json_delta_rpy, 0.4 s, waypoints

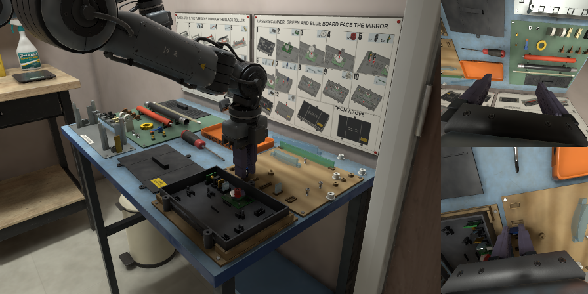R 305 -185 23, 0 0 -100, 100 2 0, 20. L 323 170 235, 19 -2 -98, 12 99 0, 94. Base. Camera -147 -679 385, 56 72 -41, 78 -62 -3

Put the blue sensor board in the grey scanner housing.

{"right": {"position": {"x": 0.1, "y": 0.0, "z": 4.7}, "grip": 0.18}}
